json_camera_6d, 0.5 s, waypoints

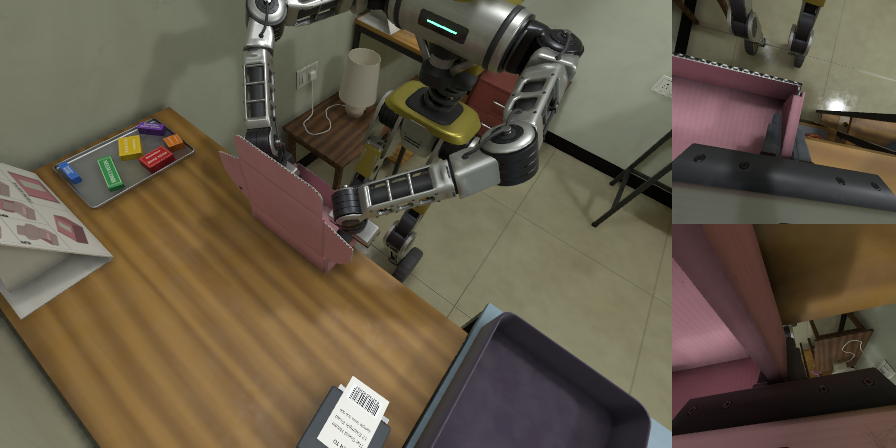R -130 -108 909, 14 30 94, -77 -56 30, 9. L 54 29 836, 15 30 94, 77 56 -30, 9. Base. Camera 1500, 11 -57 -82
{"right": {"position": [-0.130, -0.108, 0.909], "rotation": [-0.617, 0.771, -0.158, -0.774, -0.560, 0.295], "gripper": 0.009}, "left": {"position": [0.054, 0.029, 0.836], "rotation": [0.619, -0.771, 0.147, 0.772, 0.563, -0.296], "gripper": 0.009}, "base": [0.000, 0.000, 0.000]}

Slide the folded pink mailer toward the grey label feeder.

{"right": {"position": [-0.084, -0.086, 0.900], "rotation": [-0.623, 0.766, -0.156, -0.769, -0.565, 0.298], "gripper": 0.000}, "left": {"position": [0.100, 0.051, 0.827], "rotation": [0.619, -0.772, 0.145, 0.771, 0.563, -0.296], "gripper": 0.000}, "base": [0.000, 0.000, 0.000]}
